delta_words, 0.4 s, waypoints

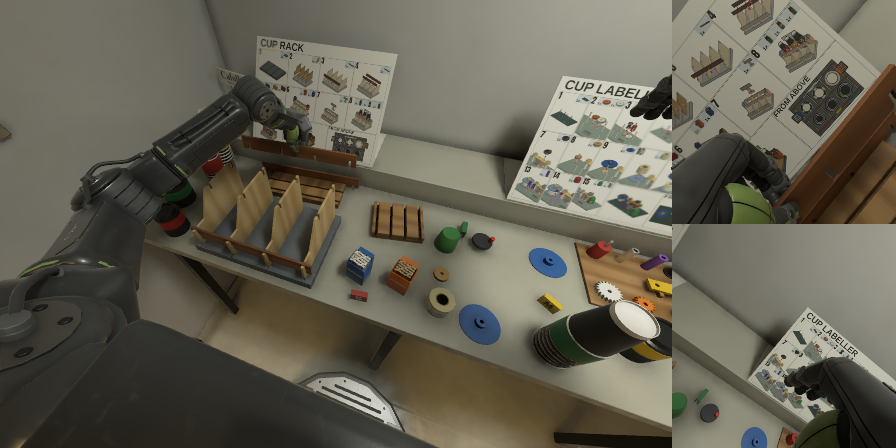R 382 170 266, 0 100 0, 34 0 94, 96, tips 15 -12 123, 21 106 124, 4 106 125, -13 107 122, -28 104 102. L -107 432 602, -7 99 12, -49 7 -87, 0, tips 16 -42 122, 20 -58 125, 4 -55 124, -12 -52 121, -28 -54 109. Base. Head 20 52. Camera 603, 0 79 61, 100 0 0

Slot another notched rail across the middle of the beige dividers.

R away 1 tipaway 0 L left 20 up 50 near 50 ccw 2t502469482i500524489m500508496r501503499l500499500 B500500500 E495499
